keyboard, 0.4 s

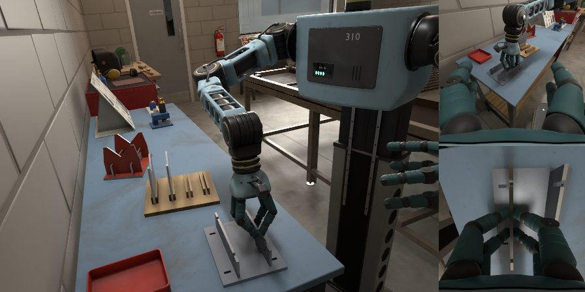R 44 424 521, 7 98 -18, -96 2 -26, 0, tips 19 -8 129, 19 7 130, -19 7 131, -19 -7 131. L 260 243 410, -83 24 50, 52 2 86, 112, tips 19 66 131, 19 -66 131, -19 -66 131, -19 66 131. Base. Camera 477, -3 39 92, 100 8 0

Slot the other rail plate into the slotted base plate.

R> f8 s1
